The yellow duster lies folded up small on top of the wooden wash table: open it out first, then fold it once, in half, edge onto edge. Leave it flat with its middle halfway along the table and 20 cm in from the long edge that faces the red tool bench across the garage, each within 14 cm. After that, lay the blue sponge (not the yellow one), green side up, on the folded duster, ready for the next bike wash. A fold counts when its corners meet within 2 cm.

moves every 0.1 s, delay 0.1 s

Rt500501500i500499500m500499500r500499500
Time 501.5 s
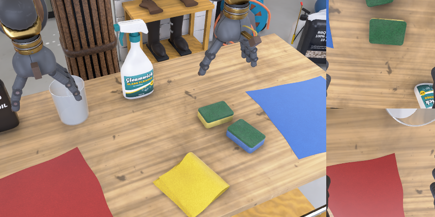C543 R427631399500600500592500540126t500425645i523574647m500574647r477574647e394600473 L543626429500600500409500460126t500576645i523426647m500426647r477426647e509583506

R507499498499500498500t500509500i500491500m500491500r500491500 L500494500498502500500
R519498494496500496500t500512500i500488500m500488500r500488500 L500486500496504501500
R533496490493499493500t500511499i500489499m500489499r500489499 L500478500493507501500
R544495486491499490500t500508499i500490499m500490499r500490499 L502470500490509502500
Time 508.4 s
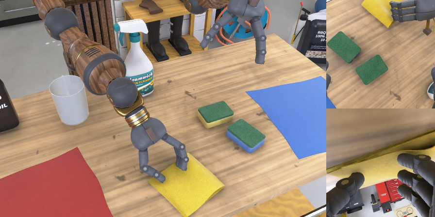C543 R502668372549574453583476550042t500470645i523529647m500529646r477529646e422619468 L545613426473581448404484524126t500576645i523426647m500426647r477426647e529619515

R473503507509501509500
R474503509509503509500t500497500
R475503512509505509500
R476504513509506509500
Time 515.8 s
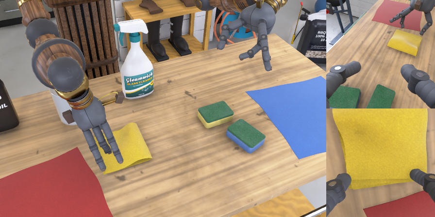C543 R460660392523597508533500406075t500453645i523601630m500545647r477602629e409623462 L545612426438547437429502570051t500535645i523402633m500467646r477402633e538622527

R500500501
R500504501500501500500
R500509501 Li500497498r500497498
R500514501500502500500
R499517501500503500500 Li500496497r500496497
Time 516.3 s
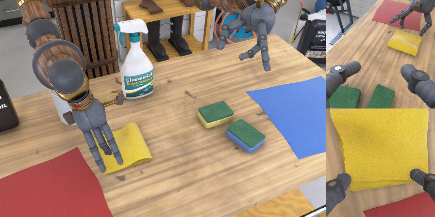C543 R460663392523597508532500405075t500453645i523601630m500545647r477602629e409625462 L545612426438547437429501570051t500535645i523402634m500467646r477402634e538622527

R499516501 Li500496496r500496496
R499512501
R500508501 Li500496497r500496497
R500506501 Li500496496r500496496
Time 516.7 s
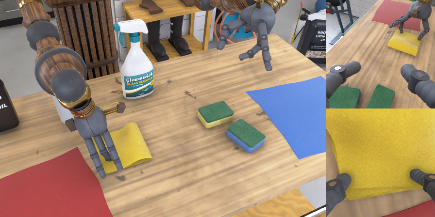C543 R460670393523597508530501405075t500453645i523601630m500545647r477602629e408626464 L545612426438547437429501570051t500535645i523401633m500467646r477401633e538622527

R500504500
Li500499499r500499499
Rm500501500
hold
Rt500504500m500496500
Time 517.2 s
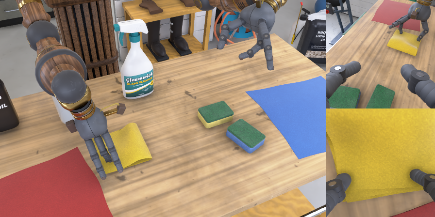C543 R460670392523597507530500405075t500452645i523601630m500545646r477602629e408626464 L545612426438547437429502570051t500535645i523398629m500467646r477398629e538622527

R500503500m500494501
R501502498
R501502497t500505500
R501503497m500495500
R501503498t500505500m500495500
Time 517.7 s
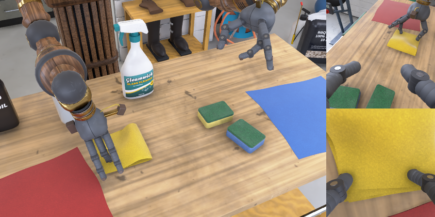C543 R461670391523597507530500405067t500456645i523601630m500540647r477602629e408625462 L545612426438547437429501570051t500535645i523398629m500467646r477398629e538622527

R501503498t500505500m500495500
R501503497t500505500m500495500
R501502497t500505500m500495500
R501502497t500505500m500495501
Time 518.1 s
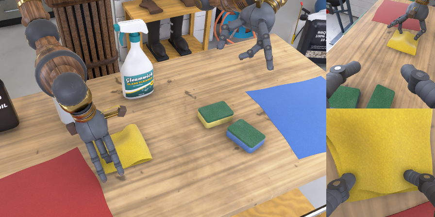C543 R461670390523597507530500405059t500459645i523601630m500536646r477602629e409623461 L545612426438547437429502570051t500535645i523398629m500467646r477398629e538622527

R501503497t500505500
R501503497t500505500m500496501
R501503497t500505500m500496501
R501503497t500505500m500496501
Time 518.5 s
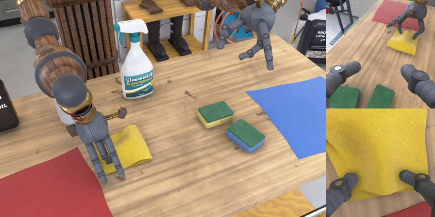C543 R461670389523597507530500405050t500462645i523601630m500530646r477602629e409621460 L545612426438547437429502570051t500535645i523398629m500467646r477398629e538622527

R501504497t500505500m500496501
R501504497t500505500m500495500
R501504497t500506499m500495500
R501504497m500496500
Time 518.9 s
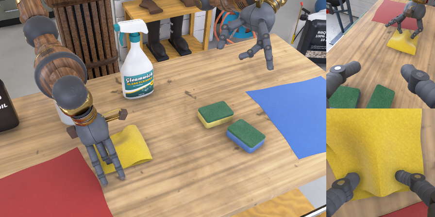C543 R462670387523597507530500405043t500465645i523601630m500525646r477602629e409619458 L545612426438547437429502570051t500535645i523398629m500467646r477398629e538622527

R501504497t500501500m500496501
R501504496m500496501
R501504496m500496501
R501504497t500501500m500496501
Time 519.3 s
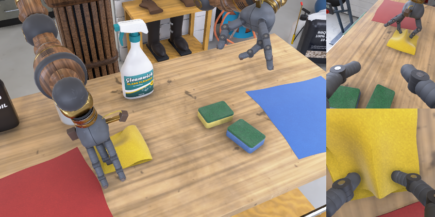C543 R462670386523597508530500405038t500464645i523601630m500519646r477602629e410617457 L545612426438547437429502570051t500535645i523398629m500467646r477398629e538622527

R501504497t500501500m500496501
R501504497m500496500
R501504497m500495500
Rt500501499m500496500
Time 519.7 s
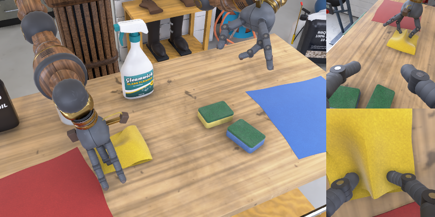C543 R463670384523597508530501405034t500462645i523601630m500514646r477602629e410614456 L545612426438547437429502570051t500535645i523398629m500467646r477398629e538622527

R500504499m500496501
Rt500501500m500496501
Rt500501500m500496500
Rm500499500
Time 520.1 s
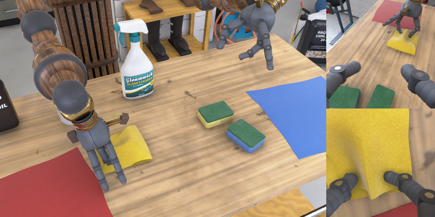C543 R463670384523597507530500405031t500461645i523601630m500510647r477602629e410614455 L545612426438547437429502570051t500535645i523398629m500467646r477398629e538622527

Rt500513498i500499500m500485493r500497502
Rt500523495i500497503m500471484r500494505
R499503501t500530491i500494505m500465476r500494505
Rt500526491i500494505m500475482r500494505
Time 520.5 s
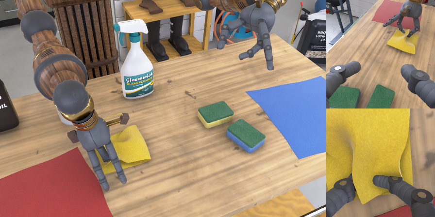C543 R463670384523597508530501405000t500474643i523597634m500492638r477598633e410614456 L545612426438547437429502570051t500535645i523398629m500467646r477398629e538622527

Rt500522493i500493505m500479487r500494505
R499502500i500494504r500493505
R499503500t500522492i500496503m500479486r500493504
Rt500523491i500495503m500478484r500493504
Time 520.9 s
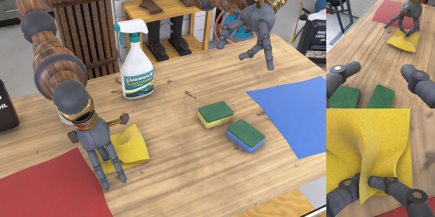C543 R463670384523597508530500405000t500474643i523590639m500491639r477589639e410614455 L545612426438547437429502570051t500535645i523398629m500467646r477398629e538622527

Rt500524491r500493504
Ri500498501r500493504
Ri500497501r500493504
R499502500500499500500t500521492i500497502m500480487 L499500499
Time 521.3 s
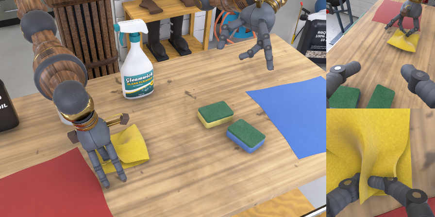C543 R463670384523597508530500405000t500474643i523586642m500491639r477581644e410614455 L545612426438547437429502570051t500535645i523398629m500467646r477398629e538622527

R499494501498496501500t500517495i500496502m500485492r500496501 L498500497
R500484501496493501500t500514496i500496502m500489495 L496499495499500499500
R502473501494489501500t500512497i500498501m500492496r500499500 L494498493498501498500
R502464501493486502500t500511497i500498501m500493497 L492497492497501498500
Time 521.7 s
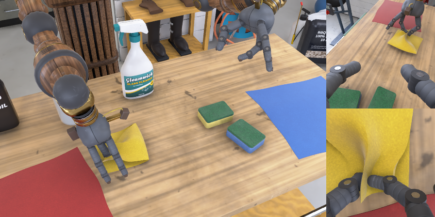C543 R463664384521598505540496409000t500474644i523581644m500491640r477577645e411615457 L544612424439547436429503571051t500535645i523398629m500467646r477398629e537622525

R502461502492485503500t500510497m500494498 L491497492497501498500
R502460502492485503500m500495499 L491498491497501498500
R502461502493485503500t500509498m500496499 L492498490497500498500
R503462501493484502500i500499500 L492498490497500498500
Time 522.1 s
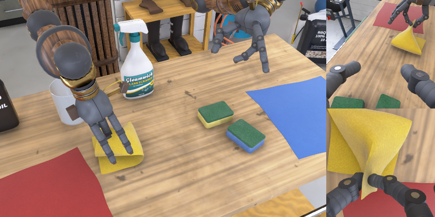C543 R464646385517599497560487421001t500474644i523580644m500492642r477578645e414614458 L540611419439546435430509571050t500535645i523398629m500467646r477398629e534623523

R503471501493484502500 L492497491497501498500
R502480502492485503500i500499500 L492497492497501498500
R502484502492485503500i500498500m500495498 L491498491497501498500
R503484502492485502500 L492498491497501497500
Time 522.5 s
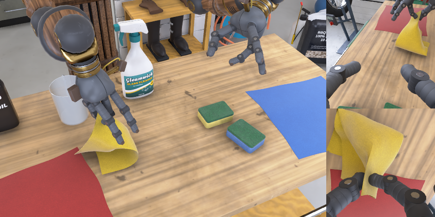C543 R465636385515598489578482440001t500474645i523578645m500492642r477578645e417613459 L536610415439544434432514572050t500535645i523398629m500467646r477398629e532622520

R502483502493485502500 L492498491497500497500
R502483502493484503500 L491498491497500498500
R503481502492484503500 L491498491497501498500
R504481502492485502500 L492497491497501498500
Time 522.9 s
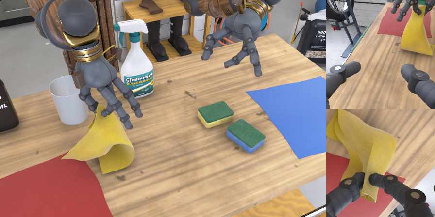C543 R466628385515597481590479463001t500474645i523577645m500493643r477578645e420613461 L533610411441544433433520572050t500535645i523398629m500467646r477398629e529622517

R503481502492485502500 L492498491497501498500
R503481502492485503500 L492498491497500498500
R503481502492485503500 L492497491497500498500
R503480502492485502500 L492497491497501498500
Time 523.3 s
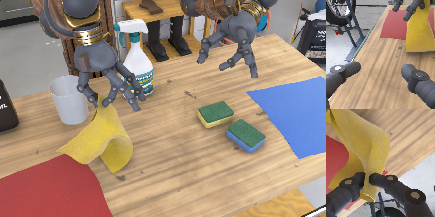C543 R468620386517595473597479487001t500475645i523577645m500493643r477578645e422613463 L529609407441542431435525571050t500535645i523398629m500467646r477398629e526622514

R502481502493485502500 L492498491497501498500
R502481502493485503500 L491498491497501498500
R503481502492485503500 L491498491497500498500
R503481502492484502500 L492498491497500498500
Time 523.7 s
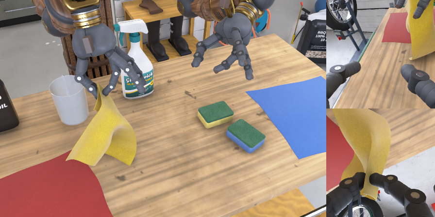C543 R469612387520592467598483513001t500475645i523577645m500493643r477578645e424612464 L525608402442541430436530571050t500535645i523398629m500467646r477398629e523621511

R503481502492484502500 L492498491497501498500
R502481501492485502500 L492497491497501498500
R502481501493485502500 L492497491497501498500
R502481502493485502500 L491497491497501498500
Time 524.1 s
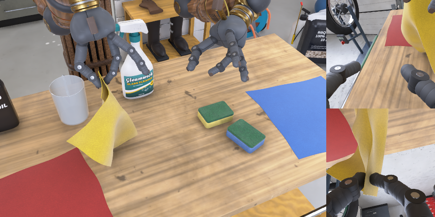C543 R471603387526589462592489538001t500475645i523577645m500493643r477578645e425610464 L522607398442540429438535570050t500535645i523398629m500467646r477398629e520620509

R503481502492485502500 L491498491497500498500
R503481502492485502500 L492498491498500498500
R502480502492485503500 L492498491498501498500
R502481501492485503500 L492497491497501498500
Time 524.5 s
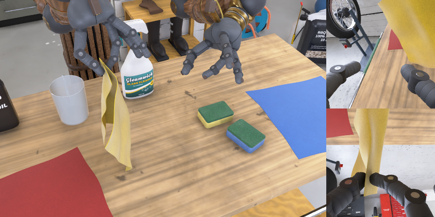C543 R472595388532585458581498559001t500475645i523577645m500493643r477578645e425609463 L518606394442539428440540570050t500535645i523398629m500467646r477398629e517619506

R502485501494487502500 L494498492497500498500
R501487501495490501500 L495498494498500498500
R501490501496493500500 L496499496
R501493501497495500500 L497499498499500500500
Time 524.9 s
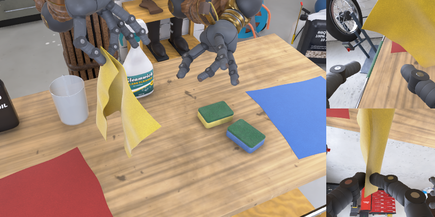C543 R473589388538582457570505571001t500475645i523577645m500494643r477578645e425607462 L516606391443538427442543569050t500535645i523398629m500467646r477398629e515618504

R501497501499497501500 L498499499499500500500
hold
hold
hold
